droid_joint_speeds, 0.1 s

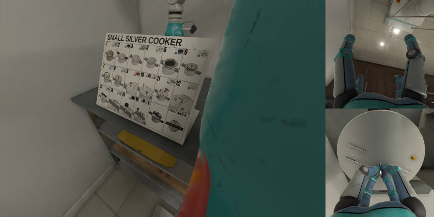R joints 83 100 -106 89 107 -65 -44, 372 -616 171, 0 -2 -100, 74 68 -1, 1, tips 0 -7 123, 7 0 123, 0 8 122, -7 0 123. L joints 62 82 -70 139 -97 79 -48, 301 297 159, 0 0 -100, -50 -87 0, 126, tips 0 73 123, 73 0 123, 0 -73 123, -73 0 123. Torso joints 508. Base. Head -60 38. Camera 119 -75 294, 39 -68 -62, -87 -50 0

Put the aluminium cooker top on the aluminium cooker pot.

[0.00, -0.03, 0.03, -0.01, -0.04, 0.00, -0.22, 1.00, 0.000, 0.000, 0.000, 0.000, 0.000, 0.000, 0.000, 0.000, 0.000, 0.000, 0.000, 0.000, 0.00, 0.00, 0.00, 0.00, 0.00, 0.00, 0.00, 0.00, 0.000, 0.000, 0.000, 0.000, 0.000, 0.000, 0.000, 0.000, 0.000, 0.000, 0.000, 0.000, 0.000, 0.000, 0.000, 0.00, 0.00, 0.00]
